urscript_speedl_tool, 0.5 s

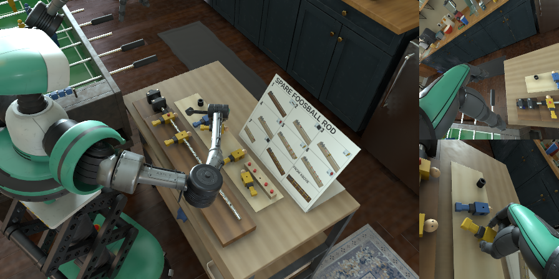R 19 1051 949, 0 100 0, 6 0 100, 15, tips 15 26 124, 15 67 125, 7 44 64, -10 41 57, -21 41 52. L -253 621 1084, 0 100 0, -60 0 -80, 96, tips 15 12 123, 21 -106 124, 4 -106 125, -13 -107 122, -28 -104 102. Base. Camera 1890, 0 77 64, 100 0 0

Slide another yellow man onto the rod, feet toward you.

speedl(in_tool([-0.042, -0.190, -0.064, 0.01, -0.02, -0.25]), a=5) # right
rq_move(255) # right
set_thumb([0.000, 0.000, 0.000]) # right
set_index([0.000, 0.000, 0.000]) # right
set_middle([0.000, 0.000, 0.000]) # right
set_ring([0.000, 0.000, 0.000]) # right
set_little([-0.001, 0.001, -0.003]) # right
speedl(in_tool([0.000, 0.000, 0.000, 0.00, 0.00, 0.00]), a=5) # left
rq_move(0) # left
set_thumb([0.000, 0.000, 0.000]) # left
set_index([0.000, 0.000, 0.000]) # left
set_middle([0.000, 0.000, 0.000]) # left
set_ring([0.000, 0.000, 0.000]) # left
set_little([0.000, 0.000, 0.000]) # left
set_base([0.000, 0.000, 0.000])
